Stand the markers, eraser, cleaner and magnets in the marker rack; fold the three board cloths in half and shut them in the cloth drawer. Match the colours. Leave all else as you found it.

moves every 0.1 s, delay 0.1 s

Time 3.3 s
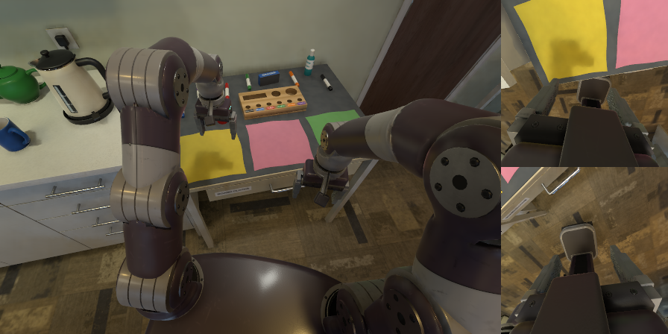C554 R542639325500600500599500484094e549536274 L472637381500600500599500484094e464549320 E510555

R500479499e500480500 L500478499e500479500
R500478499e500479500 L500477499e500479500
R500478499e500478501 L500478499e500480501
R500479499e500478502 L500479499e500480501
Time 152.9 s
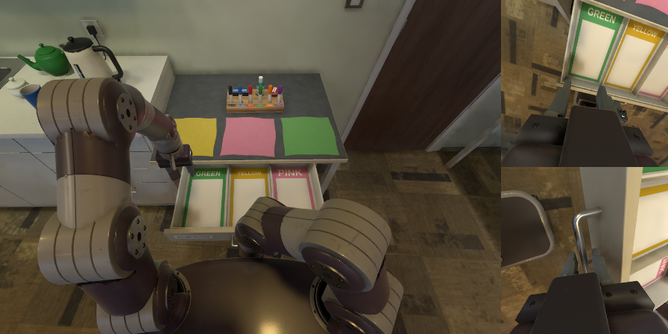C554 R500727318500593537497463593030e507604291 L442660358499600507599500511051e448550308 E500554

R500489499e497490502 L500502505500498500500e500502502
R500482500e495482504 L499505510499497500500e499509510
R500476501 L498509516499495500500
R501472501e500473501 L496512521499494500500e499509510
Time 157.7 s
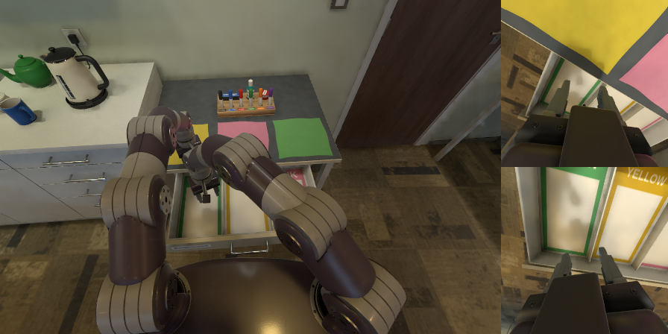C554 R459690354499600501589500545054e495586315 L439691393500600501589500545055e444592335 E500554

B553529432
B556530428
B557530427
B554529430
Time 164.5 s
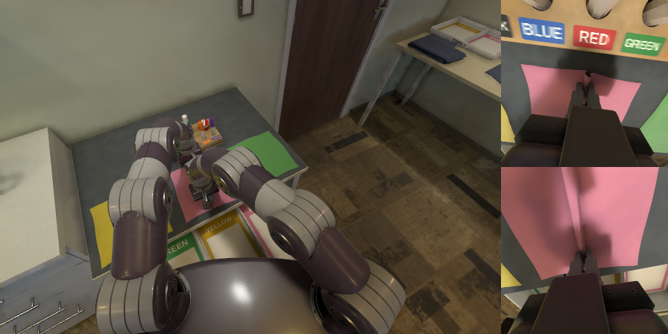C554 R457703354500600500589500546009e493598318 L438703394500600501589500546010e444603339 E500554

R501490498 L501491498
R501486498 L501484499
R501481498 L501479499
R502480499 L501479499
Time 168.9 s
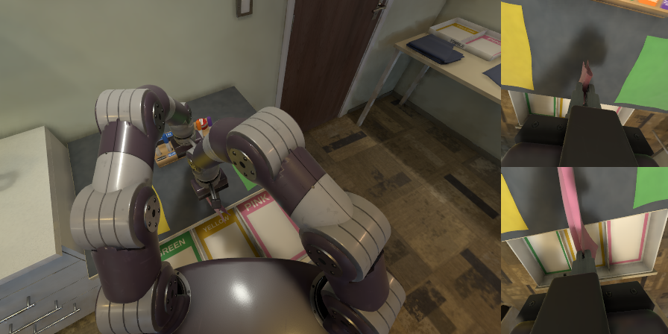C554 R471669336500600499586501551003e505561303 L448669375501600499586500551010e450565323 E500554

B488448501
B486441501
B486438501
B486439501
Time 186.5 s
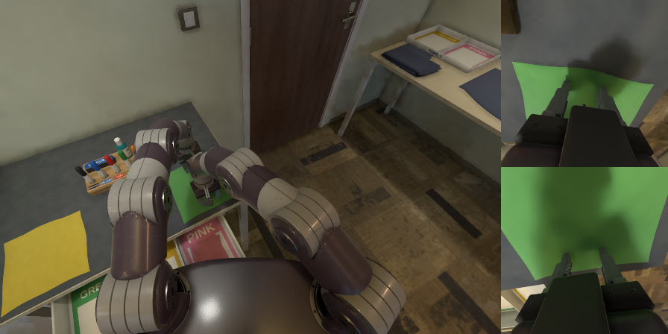C554 R459703355500600500587500549054e495599317 L437703394500600501587500549055e444604338 E500554

R501500499
R501501499 L501500499
R501502499 L501502499
R501502499 L501502499
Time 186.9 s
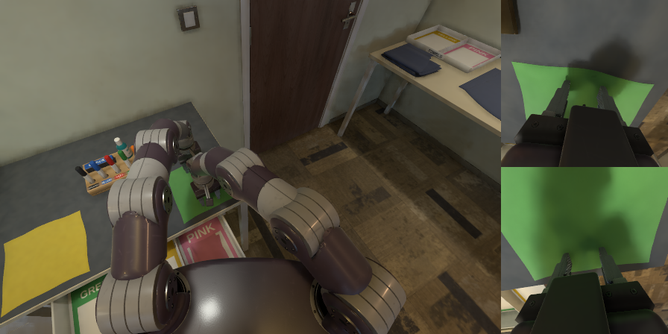C554 R459703355500600500587500549054e495599317 L437703394500600501587500549055e444604338 E500554

R501502499 L501502499
R501502499 L501503499
R501503499
L501502499
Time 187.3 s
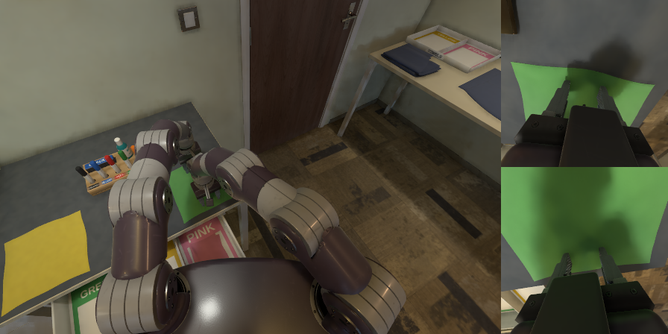C554 R459704356500600500587500549054e495600318 L437704395500600501587500549055e443605339 E500554

R501502499500500500495 L501502499500500500495
hold
hold
hold
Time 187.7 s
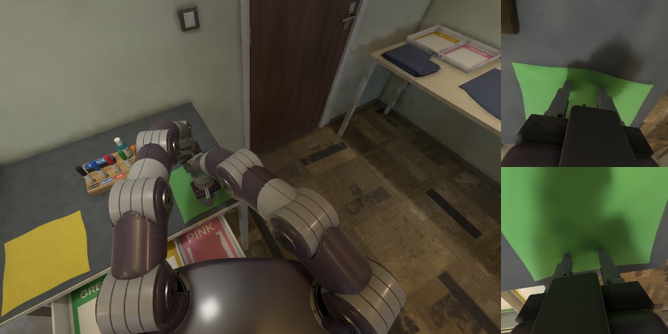C554 R459703356500600500587500549050e495600318 L437703395500600501587500549051e443605339 E500554

R501502499500500500492 L501502498500500500492
hold
R501502499500500500493 L501502498499500500493
hold
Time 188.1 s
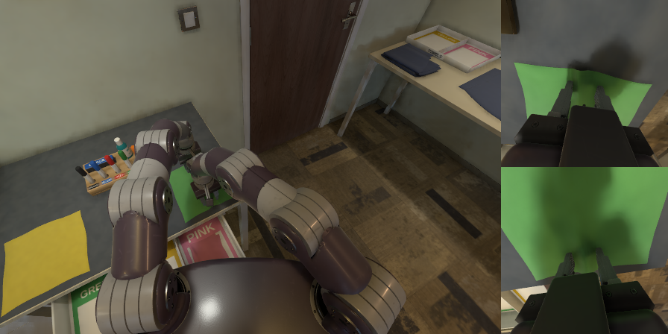C554 R459703356500600500587500549037e495600318 L437703395500600501587500549038e443605339 E500554

R501502499500500500493 L501502498500500500493
hold
R501502499500500500493 L500502498500500500493
hold
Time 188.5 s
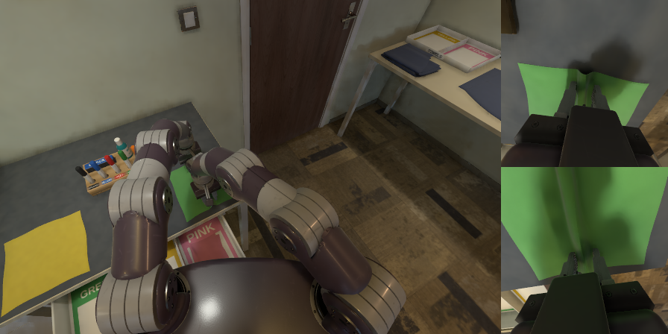C554 R458703356500600500587500549025e495600318 L437703395500600501587500549026e443605339 E500554

R502502499500500500493 L501502499500500500493
hold
R501503499500500500493 L501502499500500500492
hold
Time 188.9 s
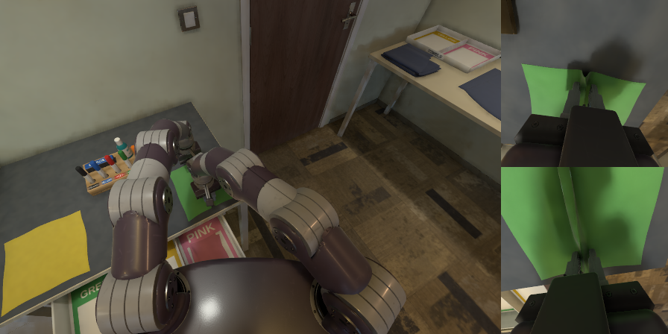C554 R459703356500600500587500550013e495600318 L437703395500600501587500549013e444605339 E500554

R502502499500500500495 L501502498500500500496
hold
R501502499500500500495 L501502498500500500495
L501502498499500500495
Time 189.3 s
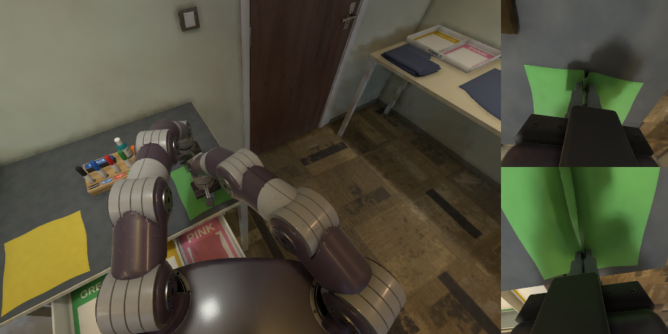C554 R459703356500600500587500550003e495600318 L437703395500600501587500549010e444605339 E500554

L501502498499500500495
L501502498500500500495
L501502498500500500495
hold
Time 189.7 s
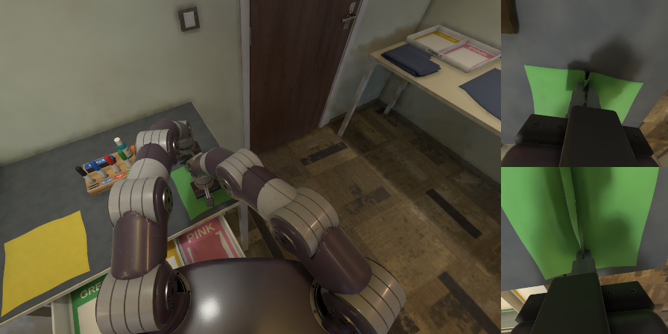C554 R458703356500600500587500550003e495600318 L437703395500600501587500549010e443605339 E500554

hold
hold
R502500498 L501499499
R502496498 L500496499
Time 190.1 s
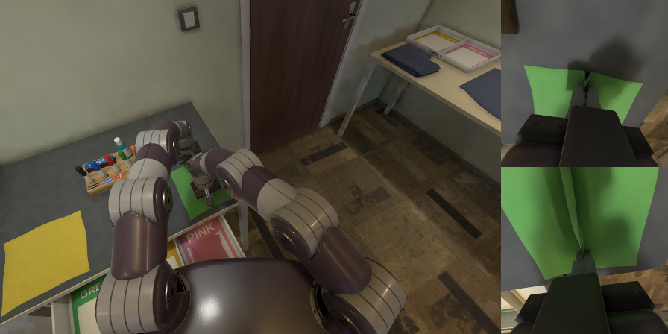C554 R459703356500600500587500550003e495600318 L437703395500600501587500549010e443605339 E500554

R502489498 L500489499
R501483498 L500482498500499500500
R501479498 L501478498
R501479499 L501478498
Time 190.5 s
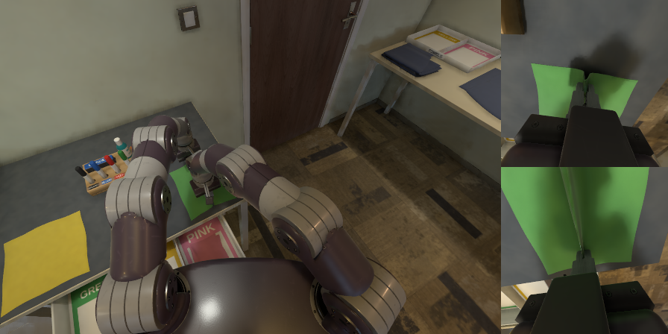C554 R459699355500600500587500550003e495596317 L437699394500600500587500550009e444601338 E500554

R501478500 L501477499
R502479499 L501478499
R502478499 L501478499
R502477498 L501477498
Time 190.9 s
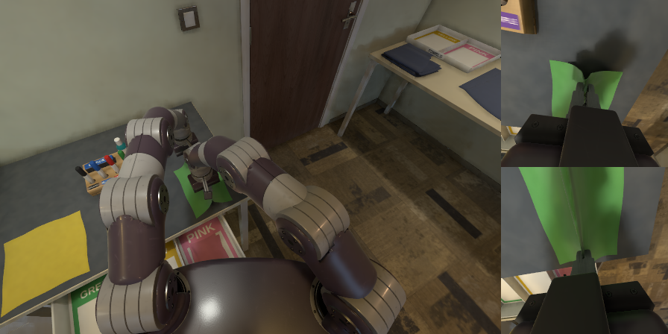C554 R459690355500600500587500550003e496589316 L437690394500600500587500550009e444594337 E500554

R502476497 L501476497
R502475496 L502475496
R502475494 L503475496
R503476492 L504476494
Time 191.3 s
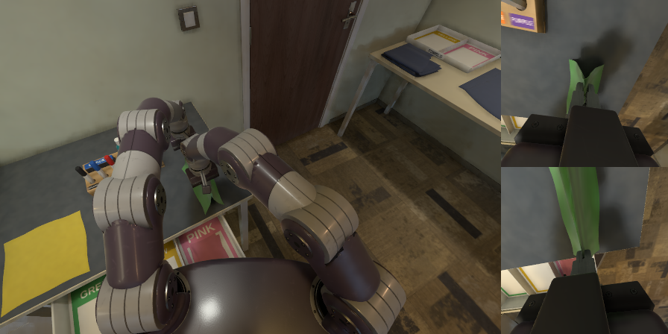C554 R460680355499600500587500550003e498582314 L437680393500600500587500550009e444586335 E500554

R504480487 L504479488
R506483481 L504482481
R507487476500499499500 L505486475500499500500
R507491473 L506490471
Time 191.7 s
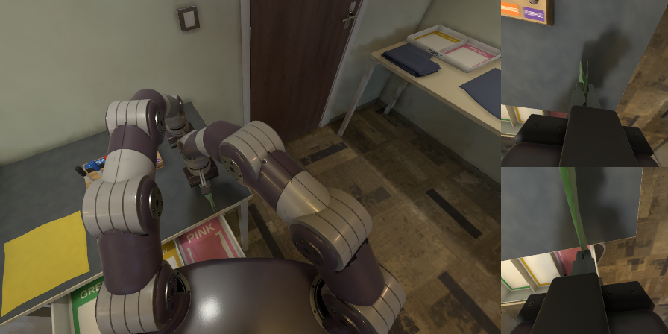C554 R461672349499600501587500550003e500573310 L438672387500600501587500550009e445577330 E500554

R506495471 L506494470
R505496470 L506496469
R505498469 L506498468
R505500468 L506499468
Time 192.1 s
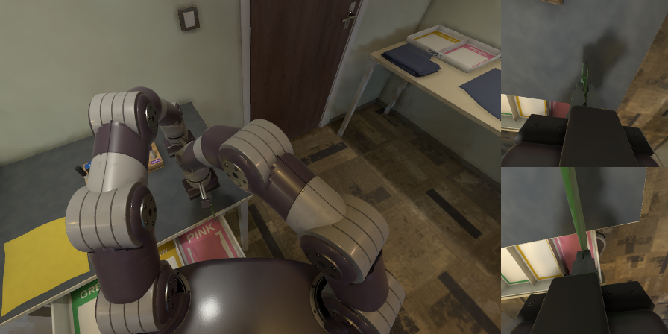C554 R463670337500600501586499550003e502566303 L441669375500600501586499551009e446567323 E500554

R505500469 L506499469
R506500471 L506499471
R505499478 L504499478
R503499486 L502500486
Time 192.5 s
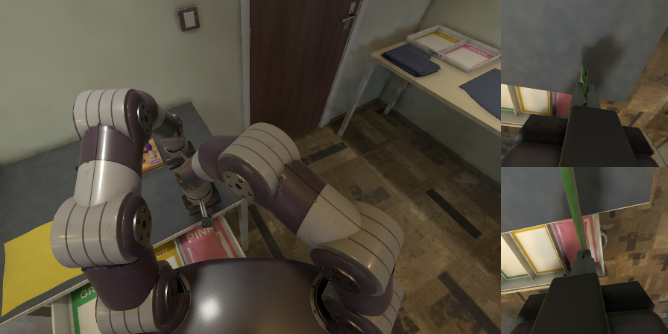C554 R465670325500600501586499550003e502562297 L443669363500600501586500551009e447561317 E500554

R502499493 L501500493
hold
L501499499
hold
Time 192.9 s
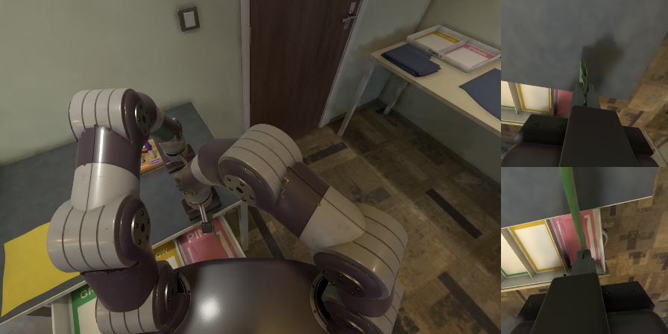C554 R465670322500600500586500550003e503560295 L443669361500600500586500551009e447559315 E500554

hold
hold
hold
hold
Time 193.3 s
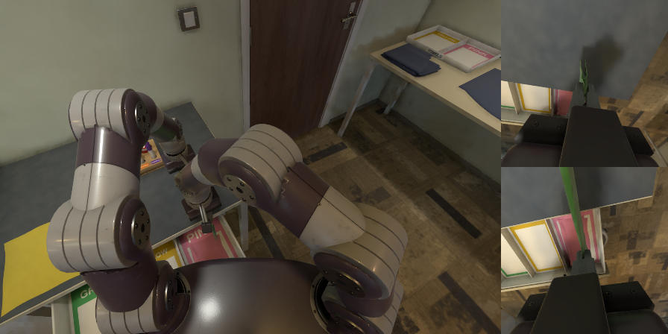C554 R465670322500600500586500550003e503560295 L443669361500600500586500551009e447559315 E500554

hold
hold
hold
hold
